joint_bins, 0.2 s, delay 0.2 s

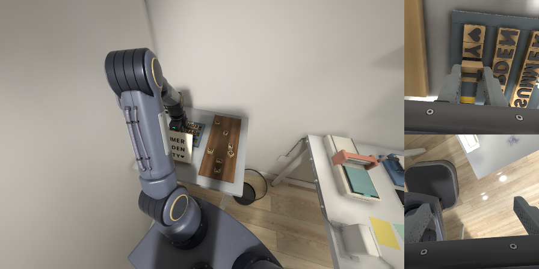R joints 33 -6 16 69 -19 110 -25, 296 -419 1235, 0 0 -100, 0 -100 0, 110. L joints 8 22 -31 107 -7 42 81, 365 432 862, 0 0 -100, 93 38 0, 27. Torso joints 477. Base. Head 36 52. Camera 32 44 1484, 50 36 -79, 59 -81 0

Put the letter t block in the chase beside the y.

128 128 128 128 128 128 128 255 130 129 129 128 128 127 128 51 128 128 128 128 128 128
